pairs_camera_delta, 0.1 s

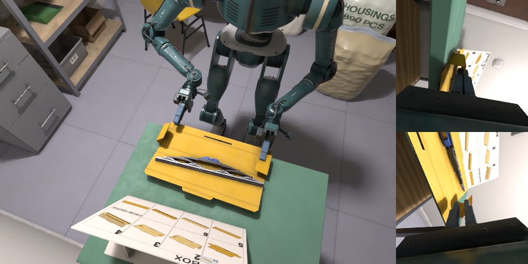R -83 -42 978, -33 89 -32, -8 -36 -93, 12. L 234 94 899, -34 83 -44, -4 -49 -87, 1. Base. Camera 871, -4 -49 -87

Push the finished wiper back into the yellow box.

R: position x=+11 y=+0 z=-10 rotation rx=+5.7 ry=+1.3 rz=-1.6 | L: position x=+0 y=+0 z=+0 rotation rx=+0.1 ry=-0.1 rz=-0.1 grip=-1 | base forward=+0 left=+0 turn_left=+0.0
